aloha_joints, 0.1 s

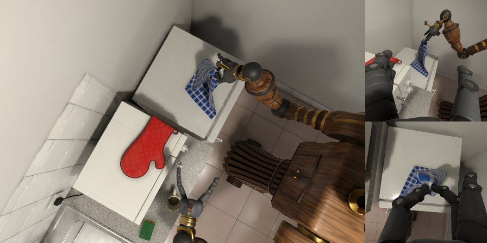R joints 28 6 113 6 -110 81, 622 -265 329, 50 0 -87, 17 -98 11, 1, tips 0 -2 143, 23 84 143, 0 17 145, -23 78 145. L joints 16 53 119 115 -66 49, 498 195 496, 25 -93 -27, -96 -28 5, 126, tips 0 76 145, 23 -74 147, 0 -74 147, -23 -74 147. Torso joints 928. Camera 616 99 1385, 4 -8 -100, -88 -48 0
[0.283, 0.917, 2.077, 2.013, -1.147, 0.859, 1.00, 0.000, 0.076, 0.145, 0.023, -0.074, 0.147, 0.000, -0.074, 0.147, -0.023, -0.074, 0.147, 0.483, 0.105, 1.966, 0.107, -1.927, 1.407, 0.01, 0.000, -0.002, 0.143, 0.023, 0.084, 0.143, 0.000, 0.017, 0.145, -0.023, 0.078, 0.145, 0.928]

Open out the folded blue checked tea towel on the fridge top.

[0.282, 0.918, 2.078, 2.013, -1.147, 0.859, 1.00, 0.000, 0.076, 0.145, 0.023, -0.074, 0.147, 0.000, -0.074, 0.147, -0.023, -0.074, 0.147, 0.514, 0.126, 2.024, 0.159, -1.942, 1.276, 0.00, 0.000, 0.024, 0.125, 0.023, 0.089, 0.140, 0.000, -0.026, 0.118, -0.023, 0.077, 0.146, 0.928]
